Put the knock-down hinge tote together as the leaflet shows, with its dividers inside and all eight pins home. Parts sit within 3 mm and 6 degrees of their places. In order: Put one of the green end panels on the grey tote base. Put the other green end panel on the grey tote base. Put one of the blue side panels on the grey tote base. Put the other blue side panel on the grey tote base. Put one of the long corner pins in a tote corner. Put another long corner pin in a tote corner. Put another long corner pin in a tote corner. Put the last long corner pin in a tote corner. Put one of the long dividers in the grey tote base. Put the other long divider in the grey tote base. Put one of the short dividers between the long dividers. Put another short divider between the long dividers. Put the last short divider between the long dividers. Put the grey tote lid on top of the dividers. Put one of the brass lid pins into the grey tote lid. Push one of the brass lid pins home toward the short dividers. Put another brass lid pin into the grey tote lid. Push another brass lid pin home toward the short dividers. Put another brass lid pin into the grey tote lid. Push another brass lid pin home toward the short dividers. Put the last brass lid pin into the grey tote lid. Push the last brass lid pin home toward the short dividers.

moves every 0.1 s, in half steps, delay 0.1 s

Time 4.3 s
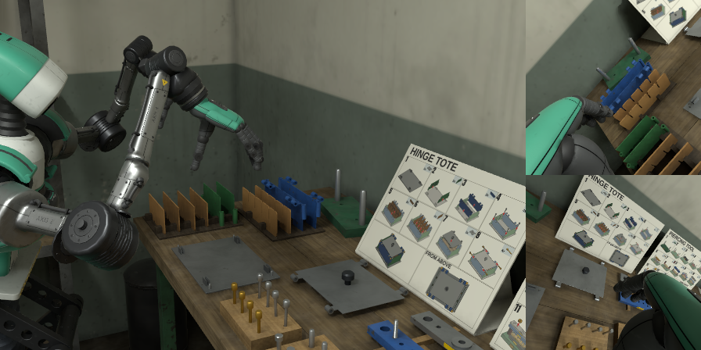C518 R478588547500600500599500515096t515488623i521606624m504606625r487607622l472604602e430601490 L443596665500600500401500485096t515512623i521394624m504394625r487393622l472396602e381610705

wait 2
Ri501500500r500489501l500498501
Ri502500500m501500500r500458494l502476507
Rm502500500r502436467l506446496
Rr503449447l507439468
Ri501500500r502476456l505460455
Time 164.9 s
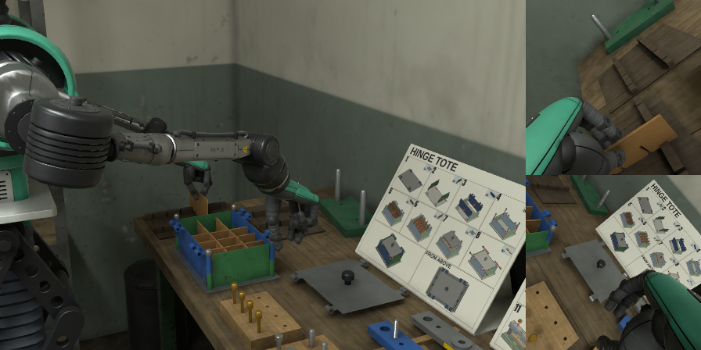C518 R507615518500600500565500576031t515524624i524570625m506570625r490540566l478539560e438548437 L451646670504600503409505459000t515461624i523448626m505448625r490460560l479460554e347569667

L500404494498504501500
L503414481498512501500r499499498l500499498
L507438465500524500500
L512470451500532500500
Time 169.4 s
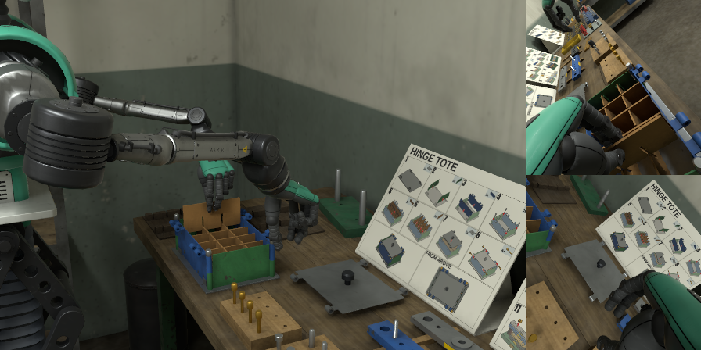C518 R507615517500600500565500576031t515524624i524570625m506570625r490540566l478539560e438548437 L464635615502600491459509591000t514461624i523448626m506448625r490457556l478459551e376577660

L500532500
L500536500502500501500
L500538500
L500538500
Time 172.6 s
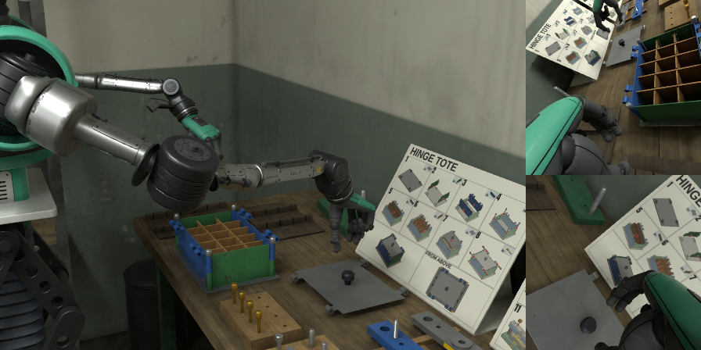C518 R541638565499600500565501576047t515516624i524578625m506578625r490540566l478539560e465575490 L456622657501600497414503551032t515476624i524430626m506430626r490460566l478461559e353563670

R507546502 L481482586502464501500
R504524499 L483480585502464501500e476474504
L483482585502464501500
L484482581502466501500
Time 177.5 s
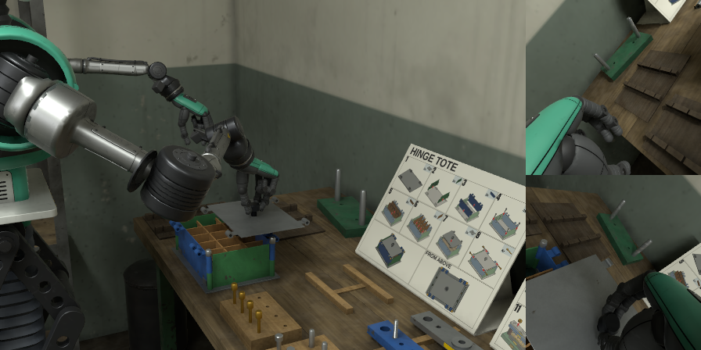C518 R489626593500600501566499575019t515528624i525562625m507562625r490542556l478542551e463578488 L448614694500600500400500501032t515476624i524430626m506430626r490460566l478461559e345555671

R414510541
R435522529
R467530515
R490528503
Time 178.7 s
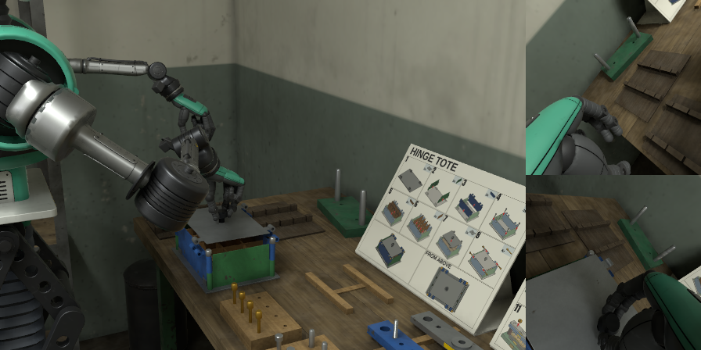C518 R472635600500600501566499575019t515528624i525562625m507562625r490543556l478542551e459585496 L448614694500600500400500501032t515476624i524430626m506430626r490460566l478461559e345555671

R499514498
R500512500
R498512501i496483493m498481490
R498510499
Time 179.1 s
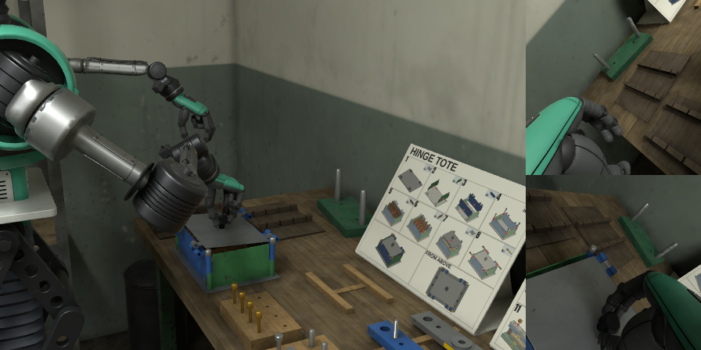C518 R472638600501600502566498575019t515529624i525563625m507563626r490543556l478542550e458586495 L448614693500600500400500501032t515476624i524430626m506430626r490460566l478461559e345555671

hold
R500508500
hold
hold
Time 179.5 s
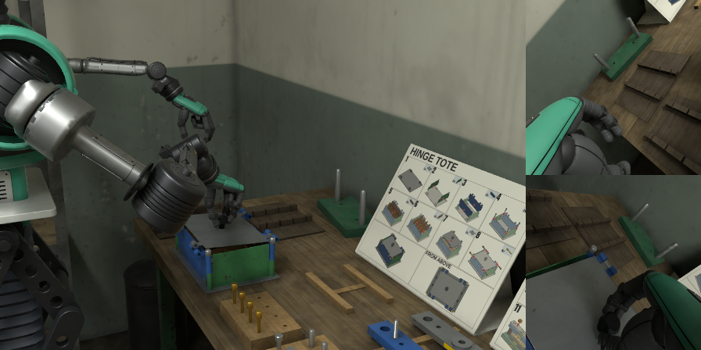C518 R472638600501600502566498575019t515528624i524563625m507563626r490543556l478542550e458586496 L448614693500600500400500501032t515476624i524430626m506430626r490460566l478461559e345555671

R499500498
R499492498
R500486500
R500482500
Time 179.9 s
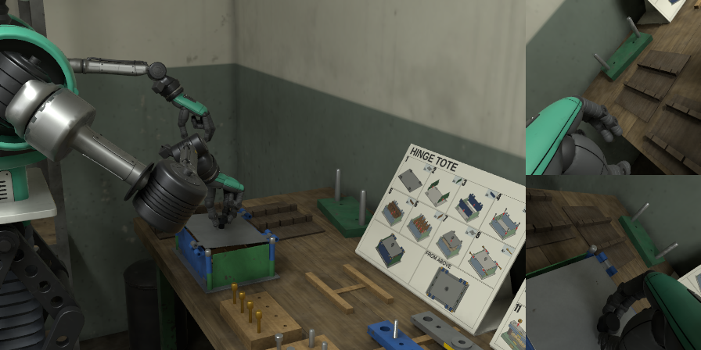C518 R472637600501600501566499575019t515528624i524563625m507563626r490543556l478542550e458586495 L448615694500600500400500501032t515476624i524430626m506430626r490460566l478461559e345555671

hold
hold
hold
hold
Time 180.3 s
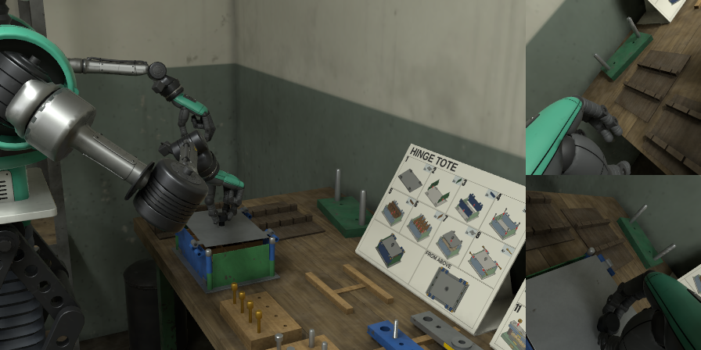C518 R472636600501600502566498575019t515528624i524563625m507563626r490543556l478542550e458585495 L448614694500600500400500501032t515476624i524430626m506430626r490460566l478461559e345555671

R500496500501498496500
R498496501500498494500
R498502499
R499508498
R499512498
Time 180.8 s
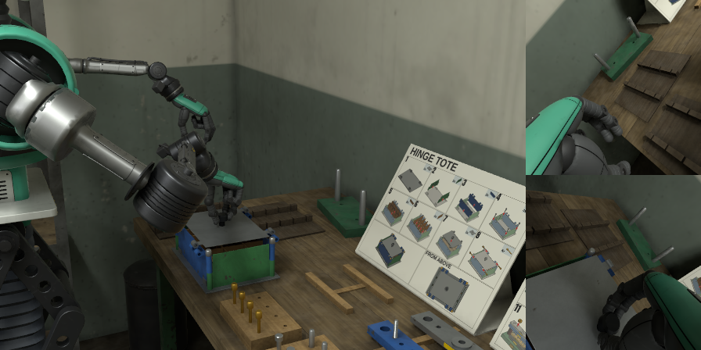C518 R472636600504600502565496576019t516528624i524563625m507562626r490543556l478542550e458586495 L448614694500600500400500501032t515476624i524430626m506430626r490460566l478461559e345555671

R500512500
R500508500t504532487m498480489
R499508498
hold
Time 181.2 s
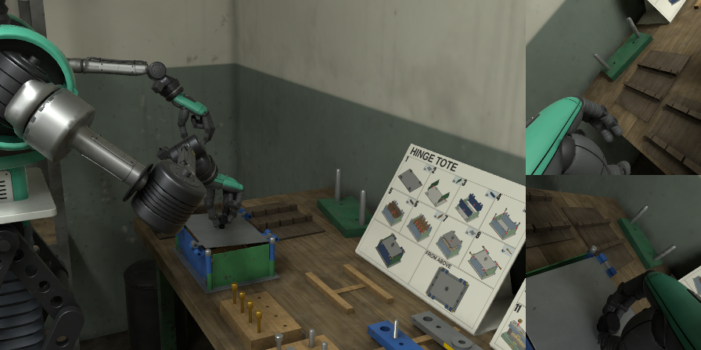C518 R472638600504600502565496576019t516529624i524563625m508563626r490543556l478542550e458586495 L448614693500600500400500501032t515476624i524430626m506430626r490460566l478461559e345555671

hold
R499500498
R499492498
R500486500501500498500
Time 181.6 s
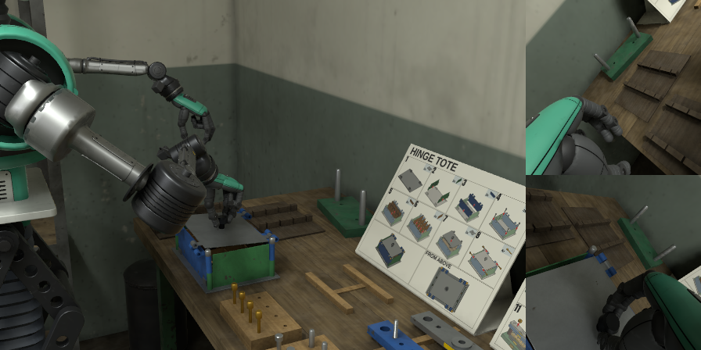C518 R472638600503600501565497576020t516528624i524563625m509563626r490543556l478542550e458586495 L448614694500600500400500501032t515476624i524430626m506430626r490460566l478461559e345555671

R500482500
R500486500
R500490500
Ri497484494
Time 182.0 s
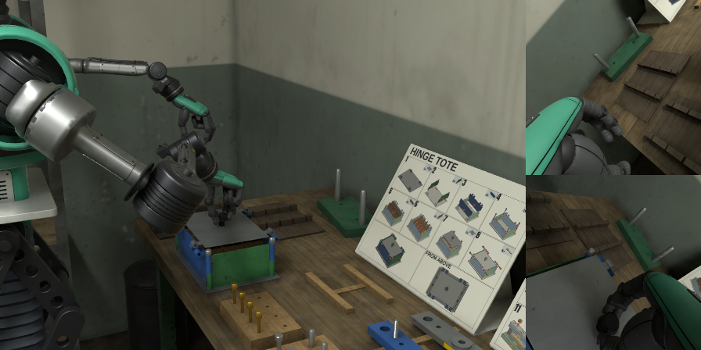C518 R472636600504600502565496576020t516528624i524562625m509562625r490543556l478542550e458586495 L448614694500600500400500502032t515476624i524430626m506430626r490460566l478461559e345555671

hold
hold
R499496498500496500500
R499498498498492501500
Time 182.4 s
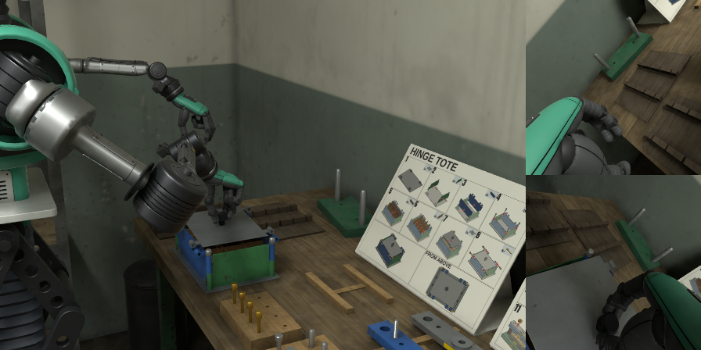C518 R473636600504600502565496576020t518528624i524562625m509562625r490543556l478542550e458586495 L448614694500600500400500501032t515476624i524430626m506430626r490460566l478461559e345555671

R499504498
R500510500
R500514500
R499520498e500502500
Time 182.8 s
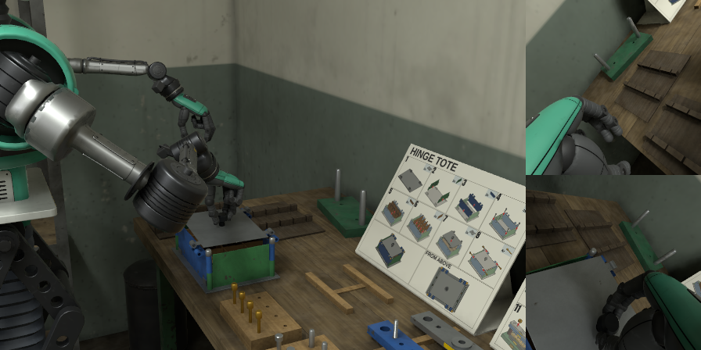C518 R473636600504600501563496578020t518527624i524562625m509562625r490543556l478542550e458585495 L448614693500600500400500501032t515476624i524430626m506430626r490460566l478461559e345555671

R499520498
hold
hold
R499510498t501534487i497485495
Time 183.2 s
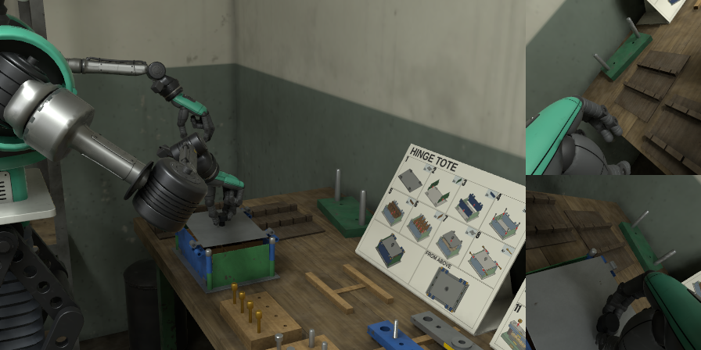C518 R473636600504600502562496578020t518527624i524562625m509561624r490543556l478542550e459585495 L448614693500600500400500502032t515476624i524430626m506430626r490460566l478461559e345555671

R499500496
R499492498
R499486498
R498486501
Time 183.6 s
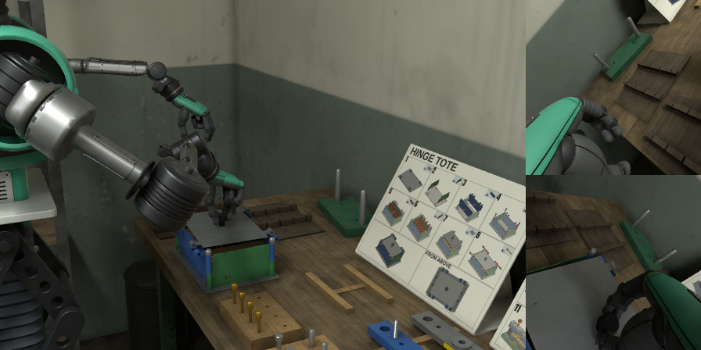C518 R473636600504600501563497578020t518527624i524562625m509562625r490543556l478542550e459585495 L448615694500600500400500501032t515476624i524430626m506430626r490460566l478461559e345555671

hold
hold
Rt500534486i498486495
hold
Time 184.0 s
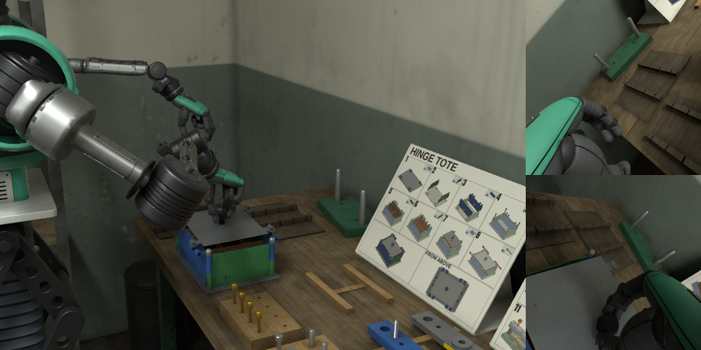C518 R473635600504600501563497578020t518527625i524562625m509561625r490543556l478542550e459585495 L448614694500600500400500501032t515476624i524430626m506430626r490460566l478461559e345555671

hold
R500496500501496504500
R502496499500492506500
R504496499499492504500
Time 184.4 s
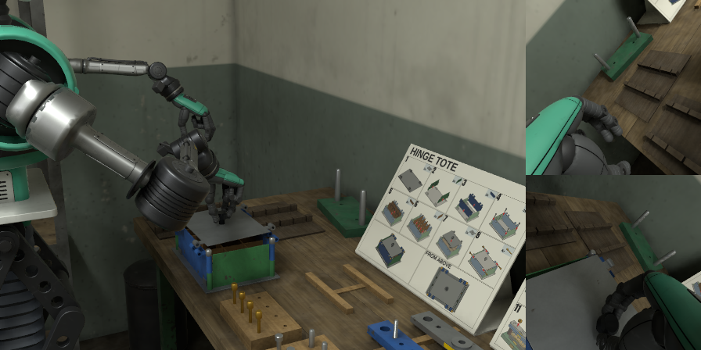C518 R472635600503600501562497579020t516527624i525562625m509562625r490543556l478542550e459584495 L448614694500600500400500501032t515476624i524430626m506430626r490460566l478461559e345555671

R502496499501492504500
hold
hold
hold
